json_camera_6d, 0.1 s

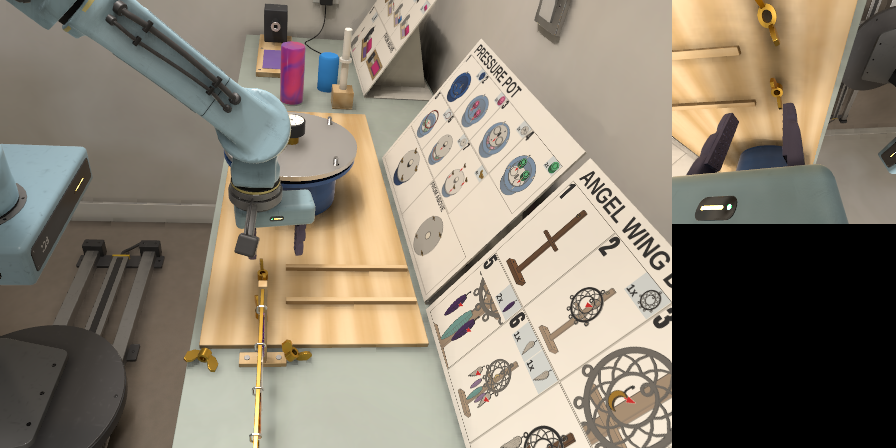R -114 36 735, -9 79 61, -97 7 -23, 55. Base. Camera 549, 8 -79 -60
{"arm": {"position": [-0.114, 0.036, 0.735], "rotation": [0.228, 0.610, -0.759, -0.970, 0.073, -0.233], "gripper": 0.055}, "base": [0.000, 0.000, 0.000]}

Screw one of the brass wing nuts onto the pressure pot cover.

{"arm": {"position": [-0.114, 0.044, 0.741], "rotation": [0.227, 0.609, -0.760, -0.970, 0.073, -0.231], "gripper": 0.055}, "base": [0.000, 0.000, 0.000]}
